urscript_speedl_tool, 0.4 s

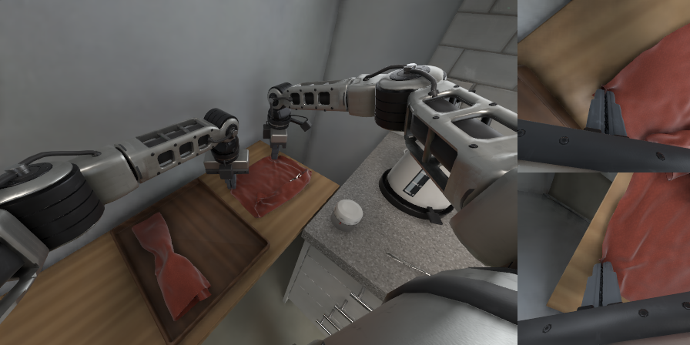R 55 430 519, -4 100 1, 1 1 -100, 1. L -81 430 381, 0 100 7, 100 0 1, 2. Base. Head -22 45. Camera 444, 0 71 71, 100 0 0

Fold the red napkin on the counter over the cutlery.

speedl(in_tool([0.005, 0.003, -0.050, 0.00, 0.00, 0.00]), a=5) # right
rq_move(255) # right
speedl(in_tool([-0.006, 0.005, -0.049, 0.00, 0.00, 0.00]), a=5) # left
rq_move(248) # left
set_base([0.000, 0.000, 0.000])
set_head([0.00, 0.00])
